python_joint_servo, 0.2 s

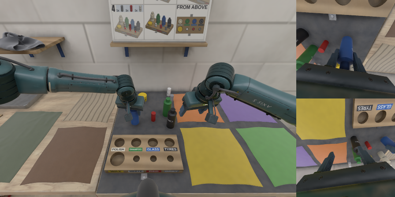R joints 69 47 -66 116 -115 93 -127, 474 -174 1004, 33 6 -94, -17 98 0, 73. L joints 97 22 -113 91 77 -60 64, 544 67 933, 33 -6 -94, 17 98 0, 41. Torso joints 426. Base. Head 0 39. Camera 115 0 1365, 78 0 -63, 0 -100 0
right.servo_j([1.212, 0.817, -1.144, 2.025, -2.007, 1.614, -2.222])
right.gripper.move(0.073)
left.servo_j([1.691, 0.391, -1.964, 1.589, 1.352, -1.049, 1.121])
left.gripper.move(0.041)
torso.move(0.426)
base.move(0.000, 0.000, 0.000)
head.move(-0.001, 0.681)

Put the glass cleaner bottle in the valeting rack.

right.servo_j([1.214, 0.805, -1.147, 1.999, -2.012, 1.607, -2.236])
left.servo_j([1.730, 0.400, -1.933, 1.610, 1.389, -1.093, 1.111])
left.gripper.move(0.031)
